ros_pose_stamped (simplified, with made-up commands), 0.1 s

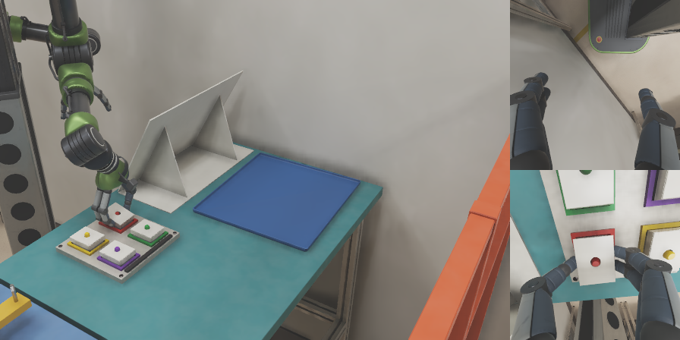R 126 -361 901, -1 -2 -100, -78 -62 3, 45, tips 0 -31 145, 12 31 146, -12 31 146. L 99 221 945, 12 -1 -99, -99 9 -12, 126, tips 0 75 145, 12 -74 147, -12 -74 147. Base. Camera 74 -1545 1695, 29 81 -50, 94 -33 1
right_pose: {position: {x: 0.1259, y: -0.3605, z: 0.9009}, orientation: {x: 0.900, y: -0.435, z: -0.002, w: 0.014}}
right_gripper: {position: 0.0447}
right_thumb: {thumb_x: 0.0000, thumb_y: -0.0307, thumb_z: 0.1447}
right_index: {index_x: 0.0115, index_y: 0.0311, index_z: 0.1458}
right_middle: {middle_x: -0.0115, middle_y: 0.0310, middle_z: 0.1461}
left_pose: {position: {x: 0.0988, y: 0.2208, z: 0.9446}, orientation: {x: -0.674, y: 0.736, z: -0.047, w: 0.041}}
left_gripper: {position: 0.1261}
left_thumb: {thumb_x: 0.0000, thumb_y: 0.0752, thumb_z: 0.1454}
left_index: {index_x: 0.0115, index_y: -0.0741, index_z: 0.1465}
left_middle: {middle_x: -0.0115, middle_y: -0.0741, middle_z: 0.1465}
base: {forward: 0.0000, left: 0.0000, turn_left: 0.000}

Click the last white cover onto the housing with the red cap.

right_pose: {position: {x: 0.1257, y: -0.3598, z: 0.8955}, orientation: {x: 0.900, y: -0.435, z: -0.002, w: 0.012}}
right_gripper: {position: 0.0298}
right_thumb: {thumb_x: 0.0000, thumb_y: -0.0047, thumb_z: 0.1372}
right_index: {index_x: 0.0115, index_y: 0.0093, index_z: 0.1401}
right_middle: {middle_x: -0.0115, middle_y: 0.0085, middle_z: 0.1396}
left_pose: {position: {x: 0.0990, y: 0.2202, z: 0.9449}, orientation: {x: -0.674, y: 0.736, z: -0.045, w: 0.042}}
base: {forward: 0.0001, left: -0.0001, turn_left: 0.000}
